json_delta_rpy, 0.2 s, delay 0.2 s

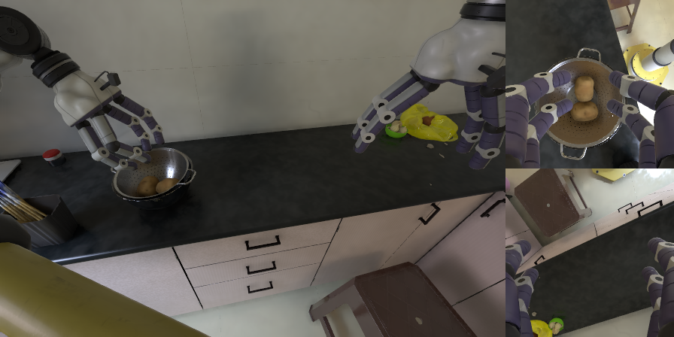R 649 -187 1181, 0 0 -100, -9 100 0, 202, tips 29 -117 235, 29 116 235, -29 116 235, -29 -116 235. L 519 504 1084, 14 -48 -87, -96 -27 -1, 65, tips 29 45 234, 29 -46 235, -29 -46 234, -29 46 234. Camera 150 28 1454, 71 25 -66, 34 -94 0

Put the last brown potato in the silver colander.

{"left": {"position": {"x": -22.6, "y": -24.4, "z": 22.5}}}
